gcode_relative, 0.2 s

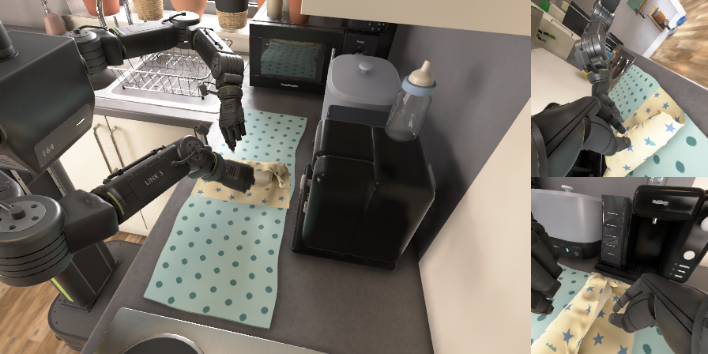R 551 47 60, -2 54 -84, 100 2 -1, 0, tips 13 31 105, 14 47 105, 5 36 63, -8 34 55, -18 33 50. L 502 126 95, 23 -13 -96, -15 98 -16, 1, tips 13 -29 105, 13 -50 106, 5 -37 62, -8 -34 56, -18 -33 50. Camera 709 -511 615, -13 71 -69, 98 21 3

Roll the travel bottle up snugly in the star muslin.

T1 G91 G1 X0.0 Y0.0 Z0.0 A0.0 B0.0 C0.0 S0.3
T2 G91 G1 X19.2 Y0.2 Z-5.2 A-0.2 B3.8 C0.5 S1.4
